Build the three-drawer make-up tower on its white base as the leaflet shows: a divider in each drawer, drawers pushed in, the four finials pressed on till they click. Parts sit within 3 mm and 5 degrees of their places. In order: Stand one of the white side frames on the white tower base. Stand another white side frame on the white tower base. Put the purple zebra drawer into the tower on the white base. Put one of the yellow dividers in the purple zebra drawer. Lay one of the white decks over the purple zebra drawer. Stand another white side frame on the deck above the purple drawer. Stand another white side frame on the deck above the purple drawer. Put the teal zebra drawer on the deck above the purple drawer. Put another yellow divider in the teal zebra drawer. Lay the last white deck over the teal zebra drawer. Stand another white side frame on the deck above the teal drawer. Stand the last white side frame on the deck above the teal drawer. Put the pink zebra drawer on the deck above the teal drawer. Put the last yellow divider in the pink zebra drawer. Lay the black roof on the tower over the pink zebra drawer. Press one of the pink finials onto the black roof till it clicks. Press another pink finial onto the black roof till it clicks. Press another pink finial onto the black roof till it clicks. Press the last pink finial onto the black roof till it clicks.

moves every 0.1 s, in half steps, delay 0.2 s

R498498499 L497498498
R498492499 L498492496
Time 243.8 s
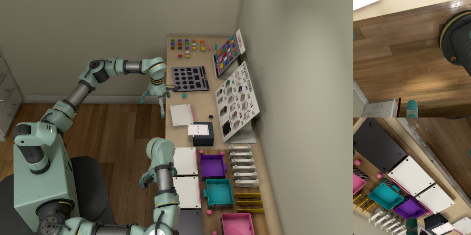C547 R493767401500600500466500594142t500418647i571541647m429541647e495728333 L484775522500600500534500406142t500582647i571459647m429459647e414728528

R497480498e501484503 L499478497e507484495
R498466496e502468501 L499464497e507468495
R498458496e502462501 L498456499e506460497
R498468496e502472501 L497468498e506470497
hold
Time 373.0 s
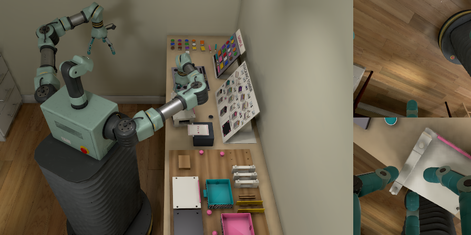C547 R516803581499598517513517402036t500472647i522513646m479513646e530737503 L397769630500600500588500453142t500582647i571459647m429459647e341722588

R572508391497502501500
R574512388497502501500
R575512389497504501500
R574512388
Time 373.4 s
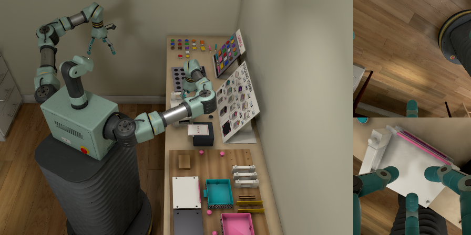C547 R527803565499599517512517402038t500473646i523513647m477513646e538736488 L397769629500600500588500453142t500582647i571459647m429459647e341722588

R574512388496502500500e524504401
R574512388496502500500e519506403
R574512388e513506404
R574512388497502501500
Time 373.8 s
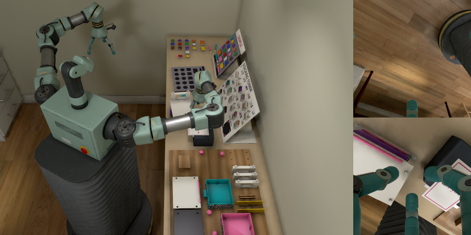C547 R540805545500599515510515402038t500473646i523513647m477513646e545738468 L397769629500600500588500453142t500582647i571459647m429459647e341722588

R574512388497502501500
R574512388497504501500
R574512388
R574512388497504498500
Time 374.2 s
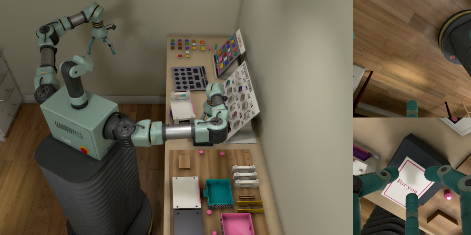C547 R554808526499599514509514401038t500473646i523513647m477513646e547739450 L397769629500600500588500453142t500582647i571459647m429459647e341722588

R574510388
R573510389496502500500
R573510389
R573512389497502501500
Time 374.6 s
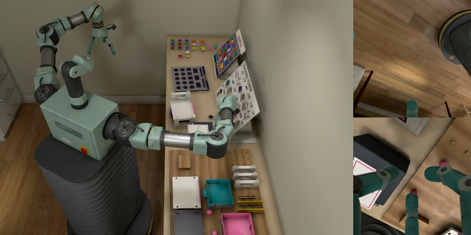C547 R567810506500599513507513401038t500473646i523513647m477513646e545742434 L397769629500600500588500453142t500582647i571459647m429459647e341722588

R574512388
R574512388497504498500
R573512389
R567514395497502498500
